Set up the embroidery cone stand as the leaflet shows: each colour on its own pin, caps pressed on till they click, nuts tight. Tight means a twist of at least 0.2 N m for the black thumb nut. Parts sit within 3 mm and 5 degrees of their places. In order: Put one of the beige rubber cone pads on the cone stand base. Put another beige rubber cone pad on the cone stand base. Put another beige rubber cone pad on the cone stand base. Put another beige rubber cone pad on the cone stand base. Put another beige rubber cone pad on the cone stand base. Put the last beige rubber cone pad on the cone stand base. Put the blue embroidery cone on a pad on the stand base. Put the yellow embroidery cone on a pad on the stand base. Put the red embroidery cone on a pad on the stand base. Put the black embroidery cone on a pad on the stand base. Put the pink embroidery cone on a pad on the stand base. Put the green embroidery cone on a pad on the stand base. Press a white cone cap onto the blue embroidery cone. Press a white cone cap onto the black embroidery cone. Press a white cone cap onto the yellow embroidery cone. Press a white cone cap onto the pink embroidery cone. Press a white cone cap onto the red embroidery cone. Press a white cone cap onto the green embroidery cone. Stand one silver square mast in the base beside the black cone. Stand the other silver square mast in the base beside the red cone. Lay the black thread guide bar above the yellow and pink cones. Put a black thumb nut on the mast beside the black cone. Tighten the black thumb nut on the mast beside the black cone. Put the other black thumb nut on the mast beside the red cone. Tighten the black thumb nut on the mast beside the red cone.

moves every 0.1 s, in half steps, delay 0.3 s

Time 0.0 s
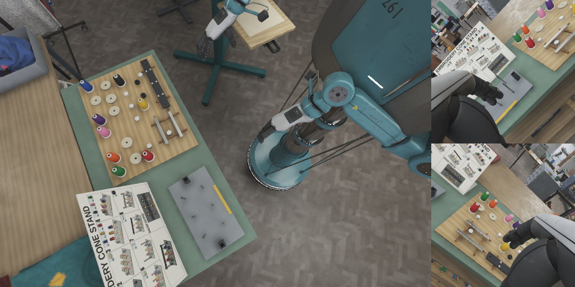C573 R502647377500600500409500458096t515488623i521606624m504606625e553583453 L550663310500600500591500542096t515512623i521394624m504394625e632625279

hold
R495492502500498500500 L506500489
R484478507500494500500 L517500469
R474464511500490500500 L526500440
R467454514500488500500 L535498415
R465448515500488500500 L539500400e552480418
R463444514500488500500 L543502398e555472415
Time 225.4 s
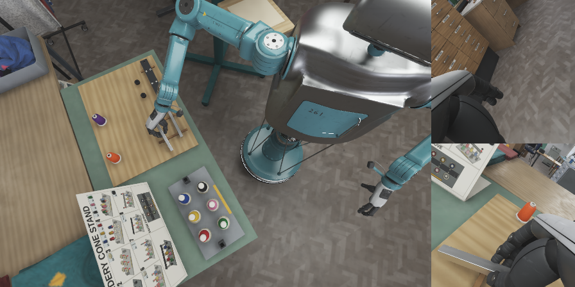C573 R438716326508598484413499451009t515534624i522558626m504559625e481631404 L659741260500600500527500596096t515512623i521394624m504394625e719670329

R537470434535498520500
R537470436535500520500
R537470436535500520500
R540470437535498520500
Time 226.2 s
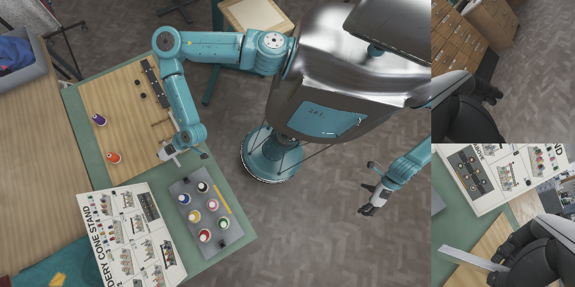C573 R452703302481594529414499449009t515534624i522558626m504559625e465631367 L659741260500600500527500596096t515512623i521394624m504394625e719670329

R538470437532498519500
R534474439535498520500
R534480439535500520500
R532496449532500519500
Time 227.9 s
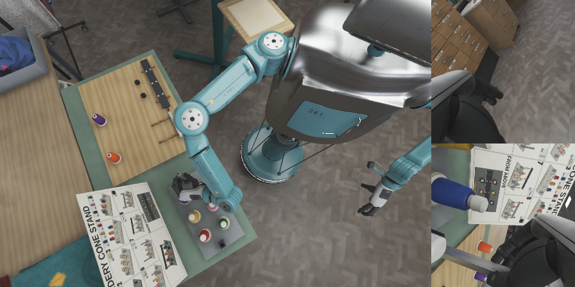C573 R467699275454551573415499448009t515534624i522558626m504559625e482634307 L659741260500600500527500596096t515512623i521394624m504394625e719670329

hold
Rt502511497
hold
R502500499
hold
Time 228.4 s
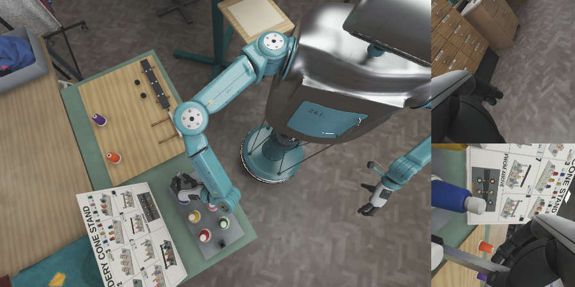C573 R466699275456553573414497450009t515534624i522558626m504559625e482635308 L659741260500600500527500596096t515512623i521394624m504394625e719670329

R502500499
R502500499
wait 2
R501498502
hold
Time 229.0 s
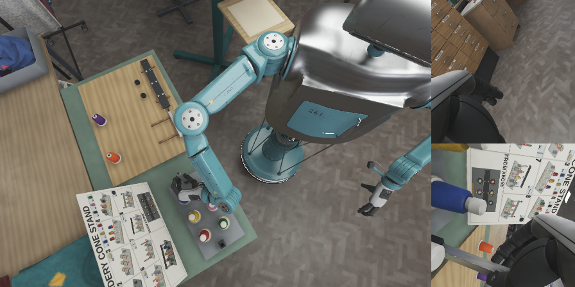C573 R467699275456553573414497450010t515534624i522558626m504559625e482635308 L659741260500600500527500596096t515512623i521394624m504394625e719670329

hold
R501500502
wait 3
R499504498
R499508498
R500512500
R500512500i498491496
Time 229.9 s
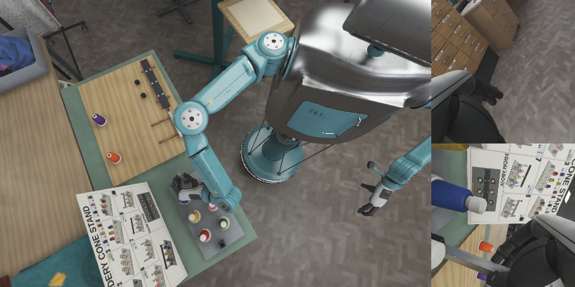C573 R467699275456553573414497450010t515534624i522558626m504559625e482635308 L659741260500600500527500596096t515512623i521394624m504394625e719670329

R500512500
R500512500
R500510500
R500510500
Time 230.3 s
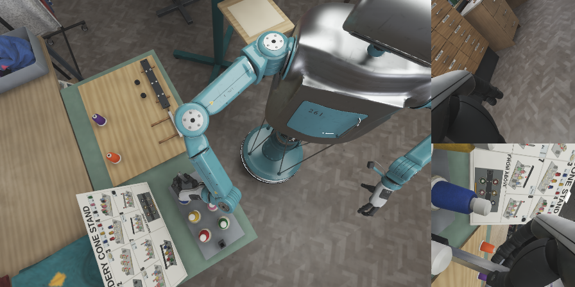C573 R467701275456553573414497450010t515534624i522558626m504559625e483636307 L659741260500600500527500596096t515512623i521394624m504394625e719670329

R499510498
R497512499499500498500
R498512501
R500510500
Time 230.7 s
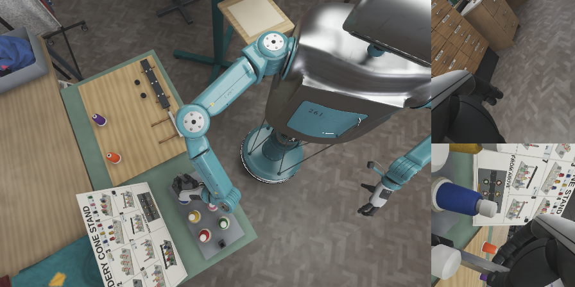C573 R467704275456553573414497450010t515533624i520557625m504559625e483637307 L659741260500600500527500596096t515512623i521394624m504394625e719670329

R500510500
R500512500
R499512503
R498512501
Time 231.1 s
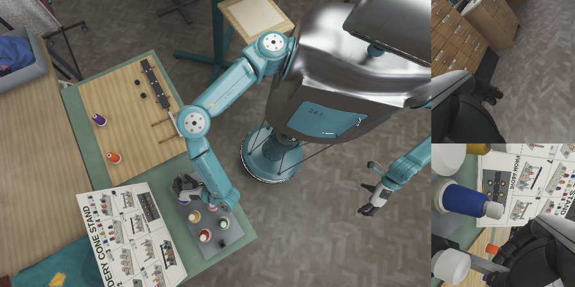C573 R466706275456553572414498450010t515533624i520557625m504559625e483639307 L659741260500600500527500596096t515512623i521394624m504394625e719670329

R498512501
R500512500
R500512500
R500512500
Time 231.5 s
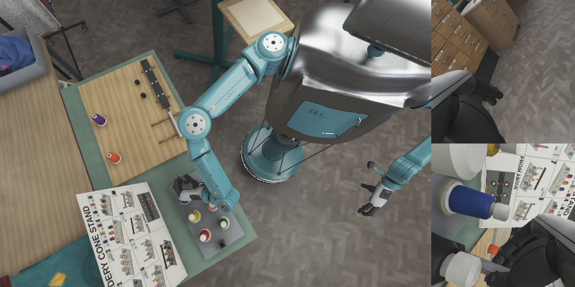C573 R466709275456553572414498450010t515533624i520557625m504558625e484640307 L659741260500600500527500596096t515512623i521394624m504394625e719670329

hold
hold
hold
Rt501506499i500496499m500499500
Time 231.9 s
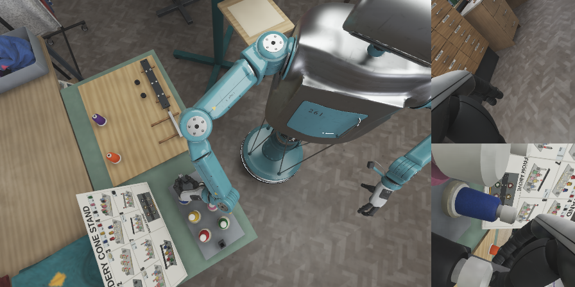C573 R466711275456553572414498450010t515533624i520557625m504558625e485642306 L659741260500600500527500596096t515512623i521394624m504394625e719670329

Rt499500500i500499500m500499500
Rt500499500i500501500m500501500
Rt500499500i500502500m500502500
Rt501498500i500502500m500503500
Rt501497500i500503500m500503500
Rt501492500i500509500m500508500
Rt500492500i500511500m500510500
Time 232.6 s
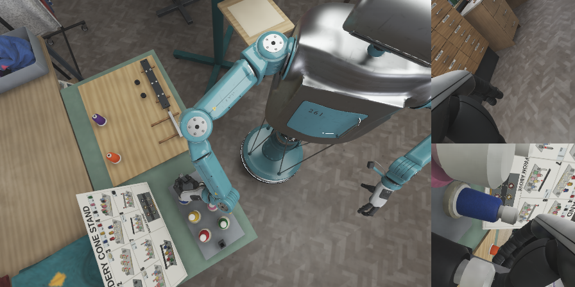C573 R466711275456553572414498450013t514531625i520559625m504560625e485642306 L659741260500600500527500596096t515512623i521394624m504394625e719670329

Ri501509500
hold
hold
hold
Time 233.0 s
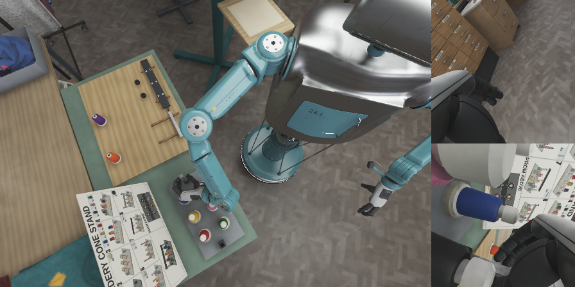C573 R466711275456553572414498450027t515525625i520567625m504567625e485642306 L659741260500600500527500596096t515512623i521394624m504394625e719670329

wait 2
R504494494
R510482483
R516468476e512480484
R516458476499500498500
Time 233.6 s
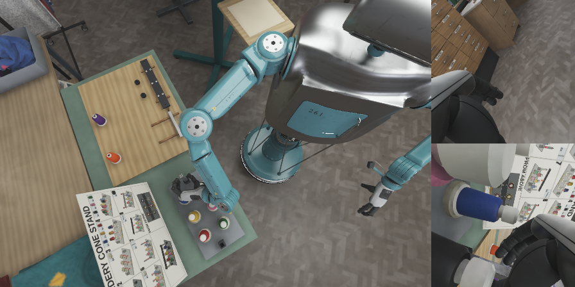C573 R466711275456553572414498450034t515522625i521571625m504571625e485642306 L659741260500600500527500596096t515512623i521394624m504394625e719670329

R511446484490500493500
R503434501479500487500
R493432518470500482500
R488442533468500481500
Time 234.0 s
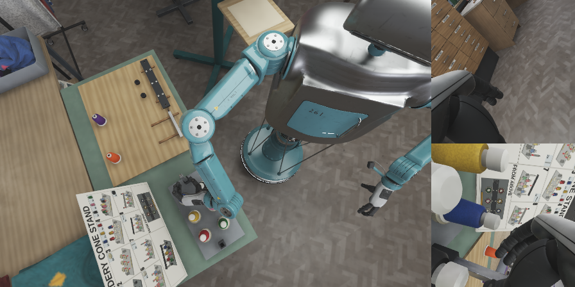C573 R469704271457555572414498450034t515522625i521571625m504571625e486638304 L659741260500600500527500596096t515512623i521394624m504394625e718670329

R485460546465500480500
R479480557465502480500
R475498572467502480500
R471512583467502480500
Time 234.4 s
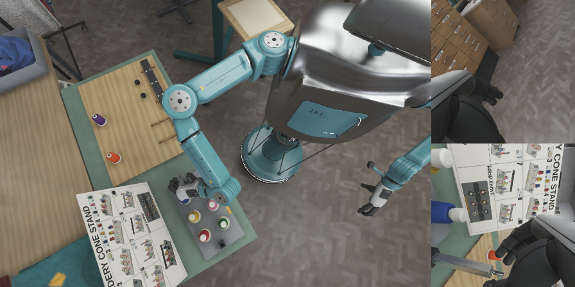C573 R468692275464574557414498449034t515522625i521571625m504571625e476629316 L659741260500600500527500596096t515512623i521394624m504394625e718670329

R469522590467500480500
R471528593467500480500
R470528596467502480500
R469528594467502480500e538514676
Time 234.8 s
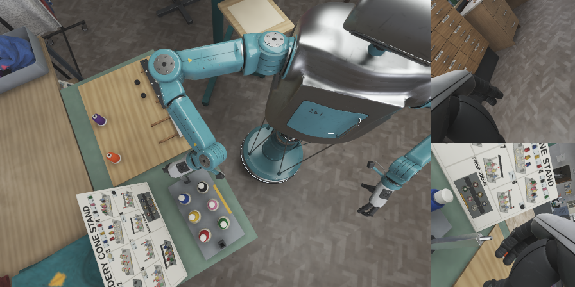C573 R464693289477590536413498451034t515522625i521571625m504571625e465628343 L659741260500600500527500596096t515512623i521394624m504394625e718670329

R469530594465500480500e561516674
R469532594464500478500e579516662
R470532596464500478500e593504647
R471532598467502480500e596500620
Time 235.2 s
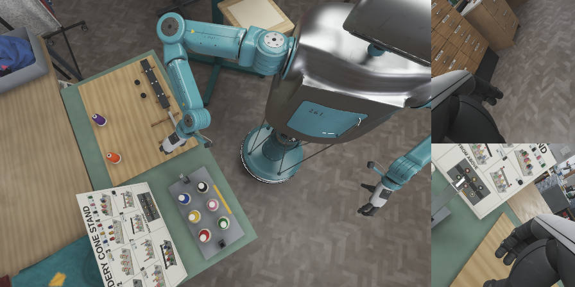C573 R458699308491599513413498451034t515522625i521571625m504571625e468631379 L659741260500600500527500596096t515512623i521394624m504394625e719670329

R472532595467500480500e588488592
R470534592464500478500e566468561
R471530585465500480500e527440523
R471526578469502483500
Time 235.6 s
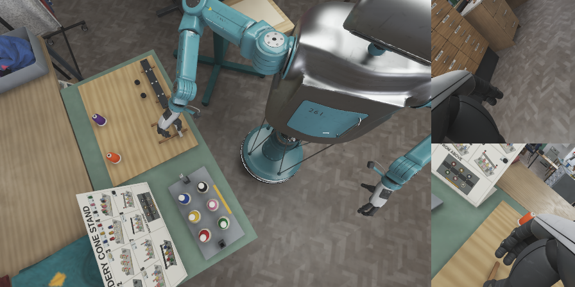C573 R453706328506599488412500452034t515522625i521571625m504571625e486633409 L659741260500600500527500596096t515512623i521394624m504394625e718670329

R471524569472502486500
R478520553477502488500e452444445
R487516541483500490500e465480461
R496508521e483498481
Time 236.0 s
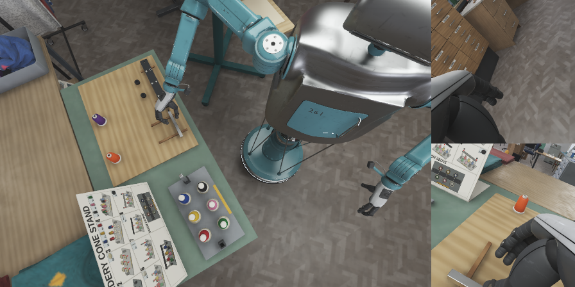C573 R447712345519592466412500452034t515522625i521571625m504571625e492621415 L659741260500600500527500596096t515512623i521394624m504394625e719670329

hold
R502500499500500500500
hold
hold
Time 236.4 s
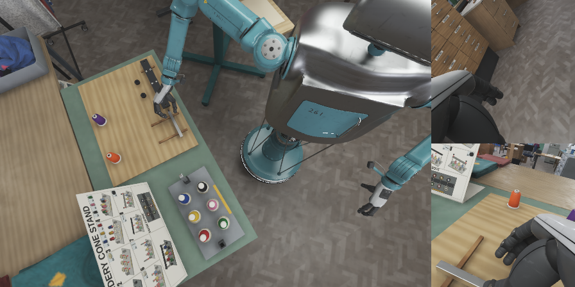C573 R445714352524587456412500452034t515522625i521571625m504571625e485614406 L659741260500600500527500596096t515512623i521394624m504394625e718670329

R500516500t501501500i500499500m500499500
R497534499
R497552497
R498562496
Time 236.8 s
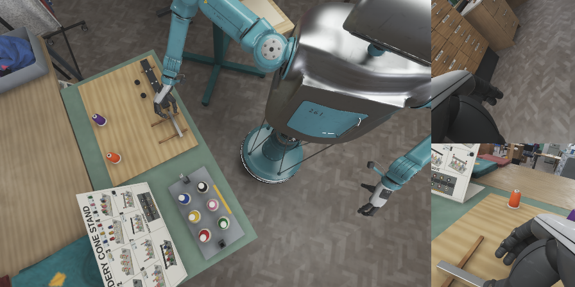C573 R445714352524587456412500452034t515522625i521571625m504571625e485614406 L659741260500600500527500596096t515512623i521394624m504394625e719670329

R501554497500500500500
R500538500
R500518500
R498506501
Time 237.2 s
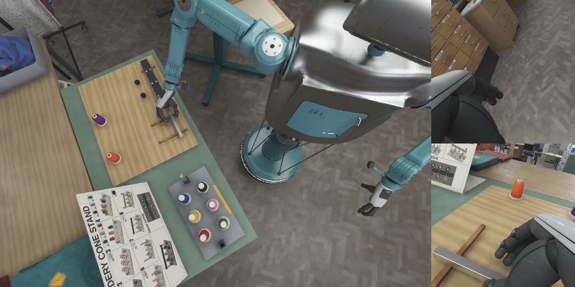C573 R445726351524587456412500452032t515523625i521570625m504571625e482622405 L659741260500600500527500596096t515512623i521394624m504394625e719670329

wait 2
Rt500504500i500497500m500497500
Rt500506500i500495500m500495500
Rt500506500
Rt500506500i500495500m500495500
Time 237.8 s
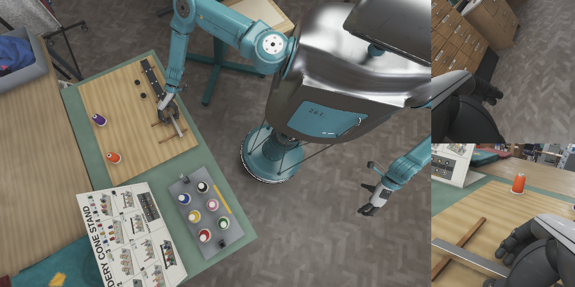C573 R445729351524587456412500452032t515523625i521570625m504571625e480626403 L659741260500600500527500596096t515512623i521394624m504394625e719670329

Rt500505500i500495500m500495500
Rt500505500i500495500m500495500
Rt500506500i500495500m500495500
Rt500506499i500495500m500495500
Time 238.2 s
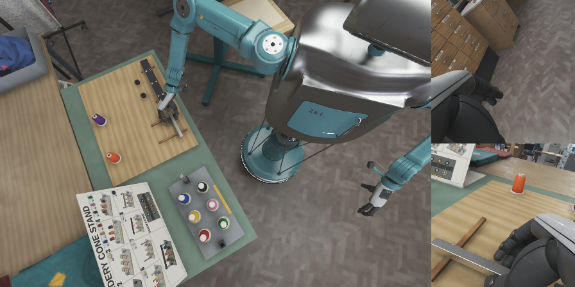C573 R445729351524587456412500452021t516530625i521565625m504565625e480626403 L659741260500600500527500596096t515512623i521394624m504394625e719670329

Rt500501499i500497500m500499500
Rt500505498i500497499m500499499
Rt500510497i500495498m500498498
Rt501514496i499494497m500497498
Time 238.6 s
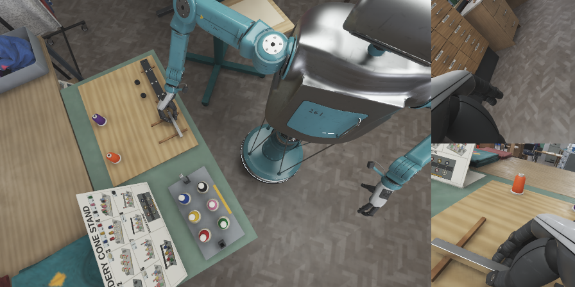C573 R445729351524587456412500452011t515534625i521560626m504560626e480626403 L659741260500600500527500596096t515512623i521394624m504394625e719670329

hold
Ri499493498m501496499
R500496500t501511497
R500482500
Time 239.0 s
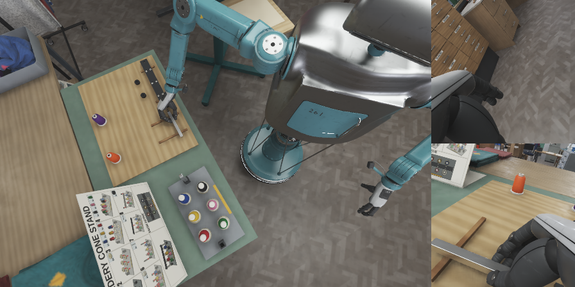C573 R445729351524587456412500452010t515535624i521559625m504560625e480626403 L659741260500600500527500596096t515512623i521394624m504394625e719670329

R500460500500496504500
R503432497504490514500
R505408487505484522500
R512402473506478528500
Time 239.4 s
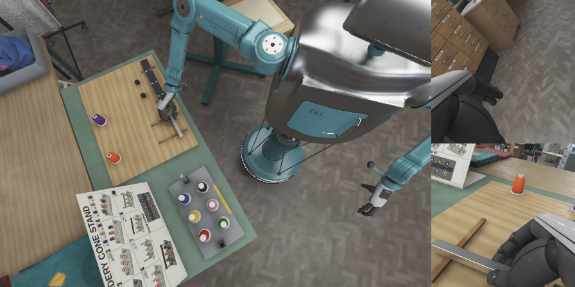C573 R445728351524587456412500452010t515535625i521560626m504560625e481625404 L659741260500600500527500596096t515512623i521394624m504394625e719670329

R518410457507476530500
R526422439506478528500
R530434424506478528500
R537444414506478528500
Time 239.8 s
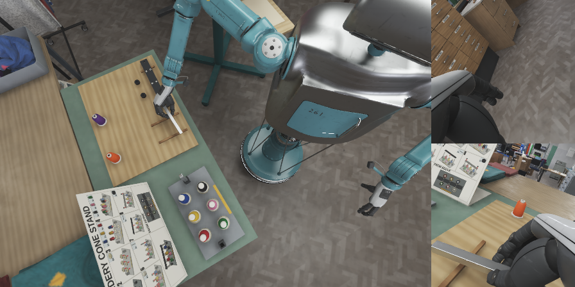C573 R445711349515591462419490443010t515535625i521560626m505560625e488614410 L659741260500600500527500596096t515512623i521394624m504394625e718670329

R539454409506478528500e512574519
R542464405506478528500
R543472405508478527500
R546478401508478527500
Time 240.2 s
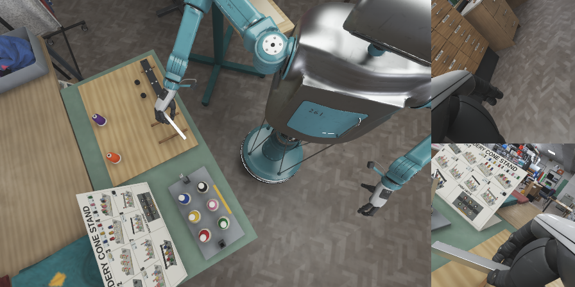C573 R450698336503595468431479431010t515535625i521560626m505560625e498619419 L659741260500600500527500596096t515512623i521394624m504394625e718670329

R550482400506480528500
R551482401506480528500
R550484404506478528500
R552486403508478527500
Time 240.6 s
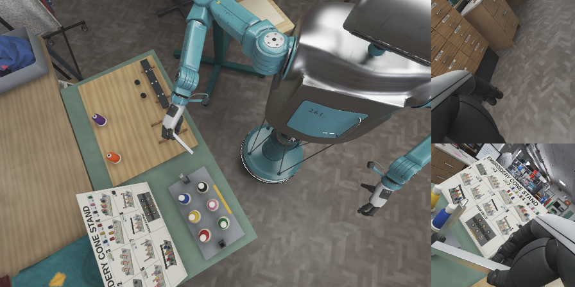C573 R458691316488595472448470420010t515535625i521560626m505560625e493634415 L659741260500600500527500596096t515512623i521394624m504394625e718670329

R551486401508480527500
R550486400506480528500e425454358
R548488400506478528500
R553490401507478525500
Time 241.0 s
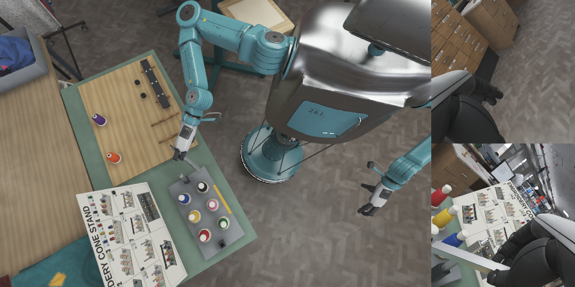C573 R469687293471592474470465411010t515535625i521560626m505560625e477639398 L659741260500600500527500596096t515512623i521394624m504394625e718670329

R549486402508478527500
R552484403508478527500
R554484404506478528500e511470364
R552486405506478528500t502511496
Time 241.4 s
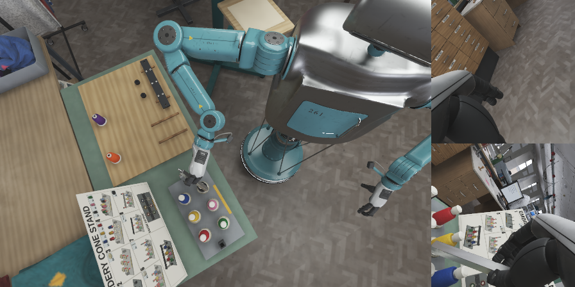C573 R479684272456586473491466406010t515535625i521560626m505560625e465630368 L659741260500600500527500596096t515512623i521394624m504394625e719670329

R549488407508480527500
R548488405508480527500
R549488402506478528500
R549490402506478528500e552478405
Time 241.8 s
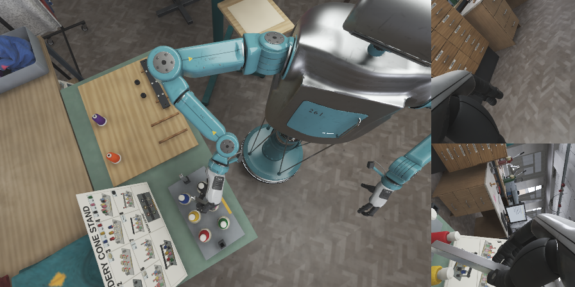C573 R489681251444577469513471405010t515535625i521560626m505560625e466624340 L659741260500600500527500596096t515512623i521394624m504394625e718670329

R547494407508478527500
R542510421507478530500
R532534438507478530500
R519556459507478525500
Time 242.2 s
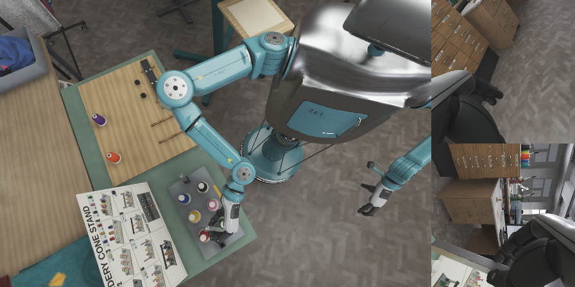C573 R499678230434566465531481407009t516535624i521560626m505560625e475620317 L659741260500600500527500596096t515512623i521394624m504394625e718670329

R510568478505480522500
R504562494504488514500
R503544501
R503524503
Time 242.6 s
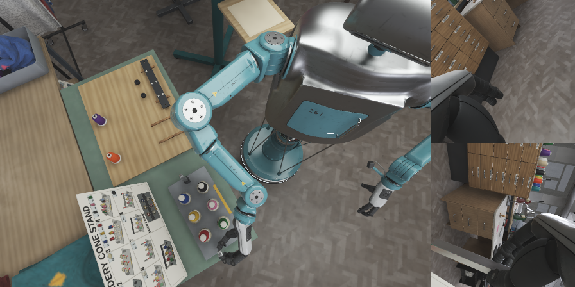C573 R505684216428554457548495412009t516535624i521560626m505560625e485622304 L659741260500600500527500596096t515512623i521394624m504394625e718670329

R501508502500500500500
hold
hold
R499504503500494500500
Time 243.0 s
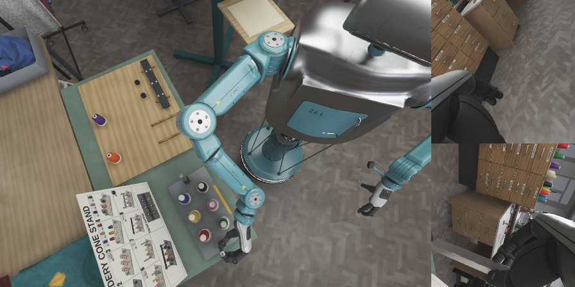C573 R506693215427550454553499415009t516535624i521560626m505560625e487628302 L659741260500600500527500596096t515512623i521394624m504394625e718670329

R499508507500488500500
R499510507500490500500
R500508504
hold
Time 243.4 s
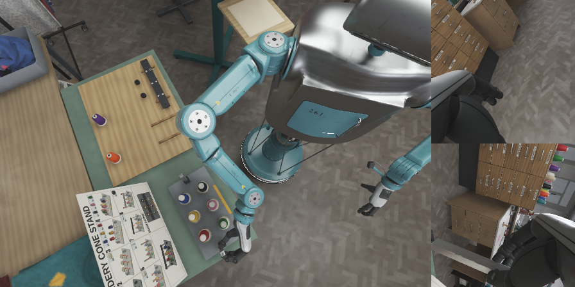C573 R506694215428550452555500417009t516535624i521560626m505560625e487628303 L659741260500600500527500596096t515512623i521394624m504394625e718670329

R500502500t501510497i500492497m499496498
hold
hold
R502500499
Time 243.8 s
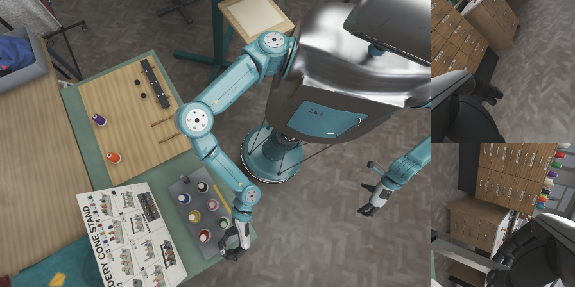C573 R506695216429550450558499418009t516535624i521560626m505560625e485629304 L659741260500600500527500596096t515512623i521394624m504394625e718670329

hold
R502500499
hold
hold
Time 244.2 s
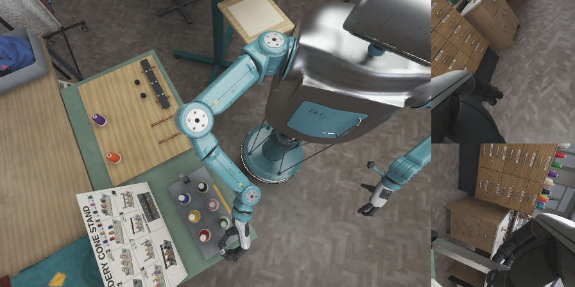C573 R506695216430550450558499418009t516535624i521559625m503559625e485629304 L659741260500600500527500596096t515512623i521394624m504394625e718670329

hold
R501504502
R501508502
R503510501
R502510499t500510497m501497499
R500510500
R500510500502500499500
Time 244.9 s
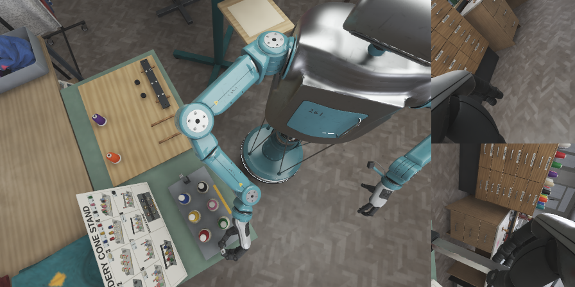C573 R507696216429550450558499418009t516535624i521559625m503559625e485630304 L659741260500600500527500596096t515512623i521394624m504394625e718670329

R500510500
R499510498503502501500
R499510498
R499510498502502499500
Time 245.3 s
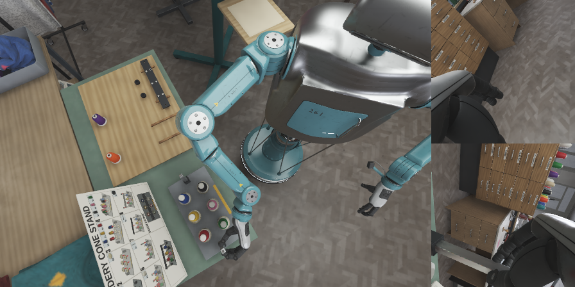C573 R507699216430550450558500418009t516535624i521559625m504560625e486632303 L659741260500600500527500596096t515512623i521394624m504394625e718670329

R500510500
R502510499502500499500
R499510498
R499510498
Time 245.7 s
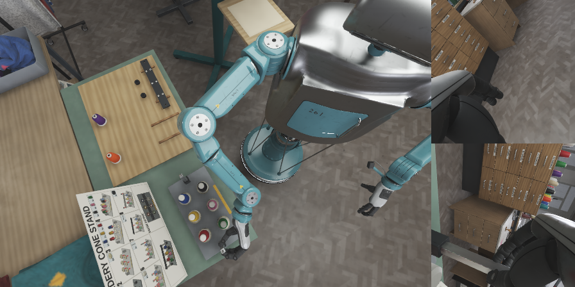C573 R507701215429551452557501418009t516535624i521559625m504560625e487633303 L659741260500600500527500596096t515512623i521394624m504394625e718670329

R500512500
R500512500
R500510500
R500510500
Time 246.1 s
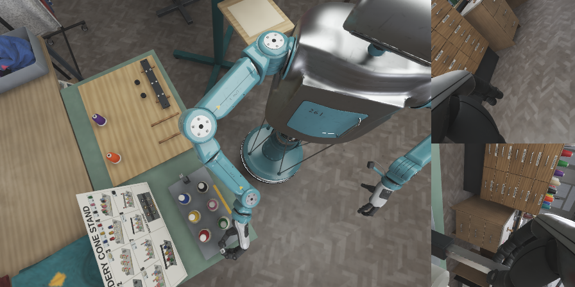C573 R506703215429552452556501417009t516535624i521559625m504560625e487634302 L659741260500600500527500596096t515512623i521394624m504394625e718670329

R500510500
R500510500
R500510500
R502510499
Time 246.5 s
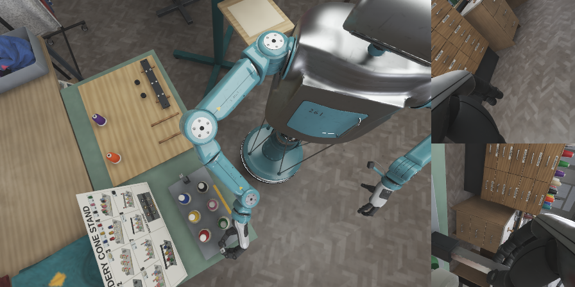C573 R506705215429552452557501418009t516535624i521559625m504560625e488636302 L659741260500600500527500596096t515512623i521394624m504394625e718670329

hold
hold
hold
Rt500505499i500496499m500498499
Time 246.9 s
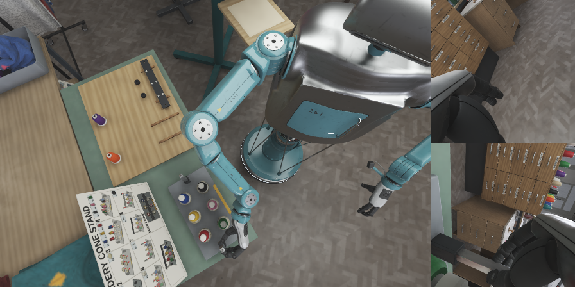C573 R506708215429552452557501418009t516535624i521559625m504560625e488637302 L659741260500600500527500596096t515512623i521394624m504394625e718670329

Rt501500500i500499500m500499500
Rt500499500i500501500m500501500
Rt500499500i500502500m500502500
Rt500499500i500503500m500503500
Rt500498500i500503500m500503500
Rt500491500i500508500m500508500
Rt500486500i500513500m500513500
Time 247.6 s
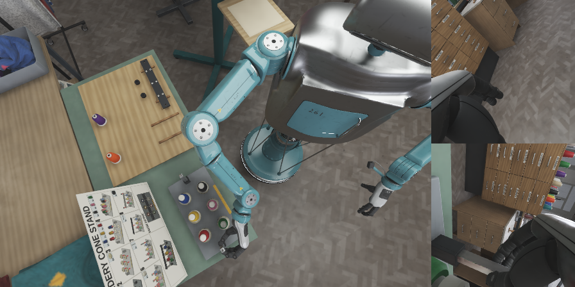C573 R507708215429552452557501418013t515533625i521561626m504561625e488638302 L659741260500600500527500596096t515512623i521394624m504394625e718670329

Rt500484500i500515500m500515500
Ri500510500m500510500
hold
hold
